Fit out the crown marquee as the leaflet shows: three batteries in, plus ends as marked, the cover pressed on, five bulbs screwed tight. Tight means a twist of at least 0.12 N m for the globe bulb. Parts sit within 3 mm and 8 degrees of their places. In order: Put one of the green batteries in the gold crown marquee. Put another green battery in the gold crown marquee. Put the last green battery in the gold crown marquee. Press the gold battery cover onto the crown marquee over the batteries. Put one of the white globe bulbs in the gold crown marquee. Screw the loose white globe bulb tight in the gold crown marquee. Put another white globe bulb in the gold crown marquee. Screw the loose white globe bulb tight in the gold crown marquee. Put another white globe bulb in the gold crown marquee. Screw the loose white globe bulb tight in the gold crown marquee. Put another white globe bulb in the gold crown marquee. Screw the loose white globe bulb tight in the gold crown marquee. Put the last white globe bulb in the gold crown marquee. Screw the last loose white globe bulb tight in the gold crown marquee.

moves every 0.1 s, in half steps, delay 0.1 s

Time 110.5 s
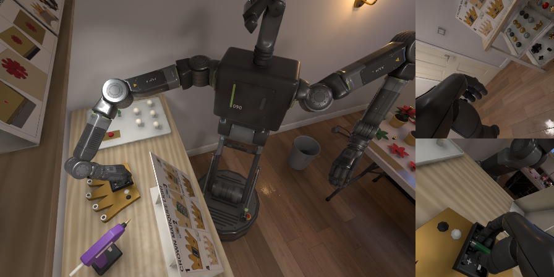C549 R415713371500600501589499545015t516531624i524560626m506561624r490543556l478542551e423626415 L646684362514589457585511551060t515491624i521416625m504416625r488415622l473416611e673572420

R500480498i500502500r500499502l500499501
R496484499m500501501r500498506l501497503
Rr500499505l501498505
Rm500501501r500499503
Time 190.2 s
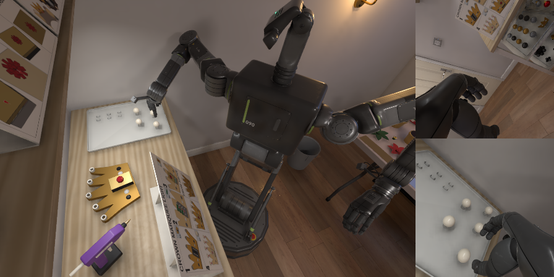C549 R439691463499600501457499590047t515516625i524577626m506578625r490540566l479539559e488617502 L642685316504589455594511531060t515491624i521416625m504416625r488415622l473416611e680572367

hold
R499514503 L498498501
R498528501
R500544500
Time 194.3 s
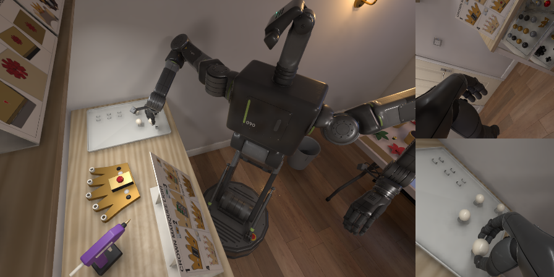C549 R432696449499600500445499583027t514525625i524567626m507566625r491540558l479540553e475620496 L642685316504589455594511531060t515491624i521416625m504416625r488415622l473416611e681572367

R450474392500452500500r499501498e437500455
R452484392500446500500m499492497r499501499l500501499e442496457
R452486392500438500500l500501499e450498456
R454488391500434500500
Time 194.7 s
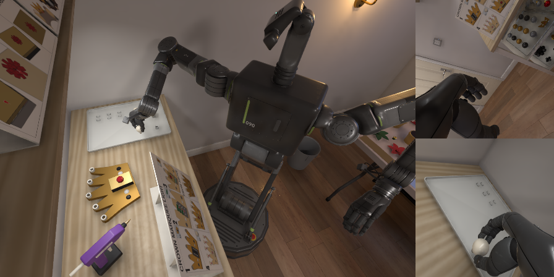C549 R421693427500600501416499554027t514525625i524567626m506566625r490541557l478541551e462620486 L642684316504589455594511531060t515491624i521416625m504416625r488415622l473416611e680572367

R455488387498432501500r500502499
R458488385498432501500
R464488390500432500500
R469490390498432501500
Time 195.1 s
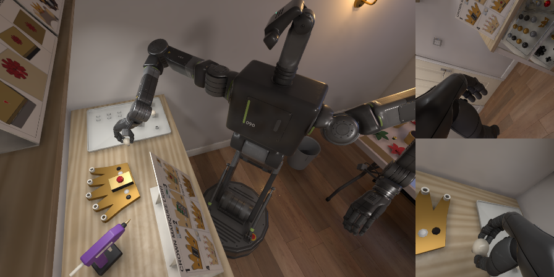C549 R414691407500600501401500514027t514525625i524567626m506566625r490543556l478542551e453618476 L642684316504589455594511531060t515491624i521416625m504416625r488415622l473416611e681572367

R472490389498430501500
R476492387498430501500
R480496386498430501500
R484500387498432501500
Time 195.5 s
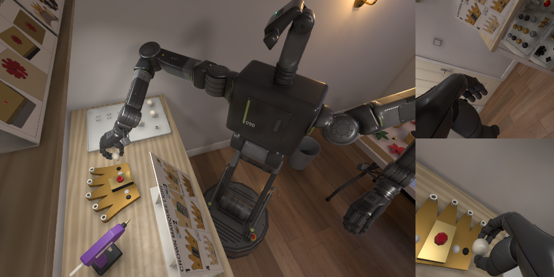C549 R408690380500600500409500459027t514525625i524567626m506566625r490543556l478542551e446617466 L642684316504589455594511531060t515491624i521416625m504416625r488415622l473416611e681572367

R490500384498434501500
R496500382498438501500
R499500381498444501500e469492414
R502502376498448501500e470488400
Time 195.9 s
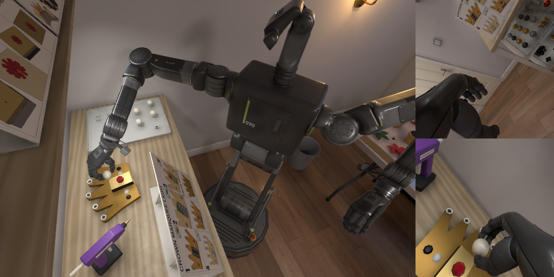C549 R407690355500600500435500424027t514525625i524567626m506566625r490543556l478542551e439617449 L642684316504589455594511531060t515491624i521416625m504416625r488415622l473416611e681572367

R501506374498454501500
R499520381500466500500
R495536400500480500500
R496550431
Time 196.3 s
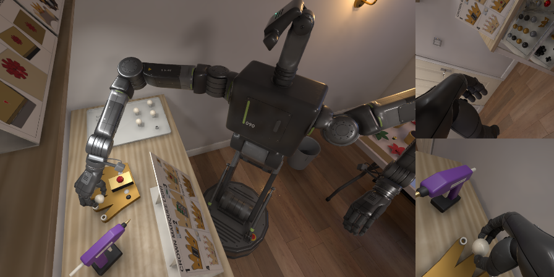C549 R406696333500600500453500412027t514525625i524567626m506566625r490543556l478542551e435617427 L642685316504589455594511531060t515491624i521416625m504416625r488415622l473416611e680572367

R498552467498498501500
R500538489
R499518498
hold
